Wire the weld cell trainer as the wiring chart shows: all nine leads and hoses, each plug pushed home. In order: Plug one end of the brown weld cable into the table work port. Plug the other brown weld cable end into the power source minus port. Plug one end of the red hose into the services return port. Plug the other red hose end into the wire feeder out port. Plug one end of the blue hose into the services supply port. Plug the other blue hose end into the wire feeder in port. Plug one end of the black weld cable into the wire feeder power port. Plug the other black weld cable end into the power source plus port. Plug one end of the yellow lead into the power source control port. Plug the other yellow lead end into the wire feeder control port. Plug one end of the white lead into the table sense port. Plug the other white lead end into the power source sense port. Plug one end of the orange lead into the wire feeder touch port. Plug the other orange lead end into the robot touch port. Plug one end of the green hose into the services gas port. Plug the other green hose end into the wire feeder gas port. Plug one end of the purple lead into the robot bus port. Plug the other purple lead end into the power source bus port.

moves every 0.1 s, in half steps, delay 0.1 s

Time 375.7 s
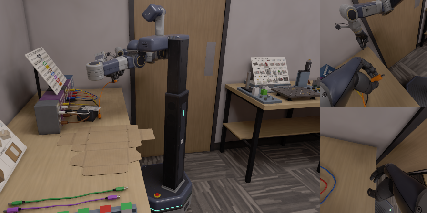C521 R404626758474592471517534592024t514527625i524566625m507566625r490540566l479539560e479586781 L415613682522597507504507400010t513468624i523444625m506442625r490457556l478458551e412574571

B507493487
hold
hold
hold
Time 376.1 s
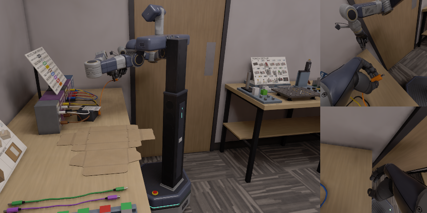C521 R407625766472592472520534592024t514527625i524566625m507566625r490540566l479539560e484586788 L415613689522597507500507400010t513468624i523444625m506442625r490457556l478458551e406574582

hold
Lt504481493
hold
hold
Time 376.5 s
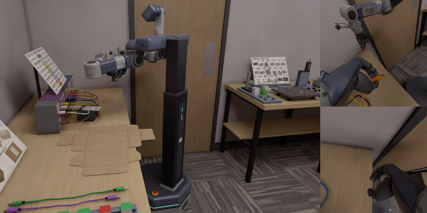C521 R407626766473592472520534592024t514527625i524566625m507566625r490540566l479539560e483586788 L414614689522597507500507400010t514468624i523444625m506442625r490457556l478458551e406574582

hold
hold
hold
L495504527500496500500
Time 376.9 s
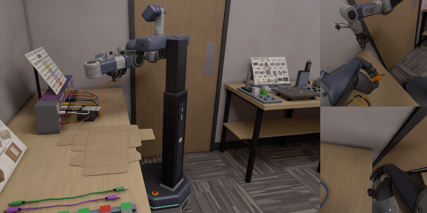C521 R407625765473592472520534592024t514527625i524566625m507566625r490540566l479539560e484586788 L414613689522597507501507400010t514468624i523443625m506442625r490457556l478458551e406574583

L485508553498492501500
L476512577498488501500
L473514594498484501500e439482592
L471516599496478502500e443472599
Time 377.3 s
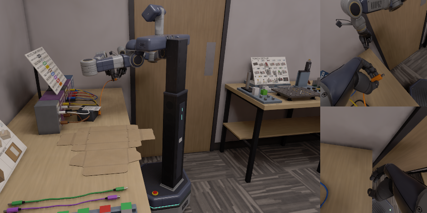C521 R407625765473592472520534592024t514527625i524566625m507566625r490540566l479539560e483586788 L410616702522597507507506400010t514468624i523443625m506442625r490457556l478458551e398572592

L468516597496472502500
L466516573495462503500
L465514543493450503500
L462514509492436502500
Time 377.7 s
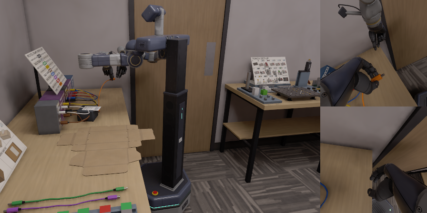C521 R407626766473592472520534592024t514527625i524566625m507566625r490540566l479539560e483586788 L402620720519598507531501405010t514468624i523443625m506442625r490457556l478458551e388567612

L460512485491426500500
L460512475490422498500e495484522
L460514470489420494500e495484531
L459514468488418492500t504481494i498511496m500509496e494492534
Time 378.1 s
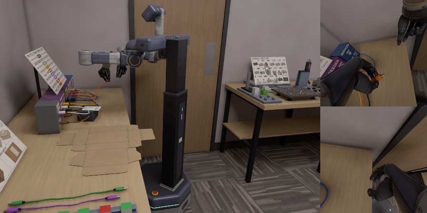C521 R407625765473592472520534592024t514527625i524566625m507566625r490540566l479539560e483586788 L393623718517598509576493436010t514468624i523443625m506442625r490457556l478458551e386563618

L460512470489418492500e494498540
L461512468491418491500e495502537
L460514466492420488500e496510529
L460514466494420487500e497518528
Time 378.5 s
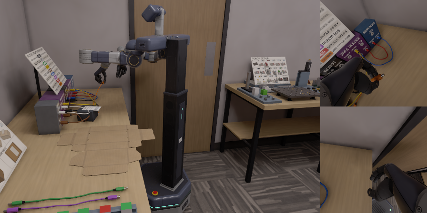C521 R407626766473592472520534592024t514527625i524566625m507566625r490540566l479539560e483586788 L384626711517598513598484493010t514468624i523444625m506442625r490457556l478458551e385562625

L462516467496420486500e498518523
L462514467500420487500e499520512
L461514468502420486500e500522509
L462516465503422488500e501526506
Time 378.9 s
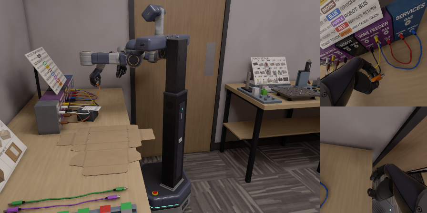C521 R407625766473592472520534592024t514527625i524566625m507566625r490540566l479539560e484586788 L375630705517596523582474550010t515468624i523443625m506443625r490457556l478458551e385566629

L462514467506422489500e501524502
L462514467508422489500e502526495
L463516469508424489500e502524495
L466520474509430491500
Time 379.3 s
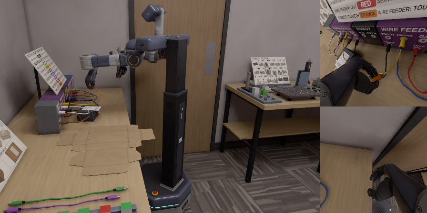C521 R407625766473592472520534592024t514527625i524566625m507566625r490540566l479539560e484586788 L366633698508593535537464586010t515469624i523443625m506443625r490457556l478458551e385571628

L470524479509438496500
L478522486505454497500
L488518492504470498500
L494510496503482501500
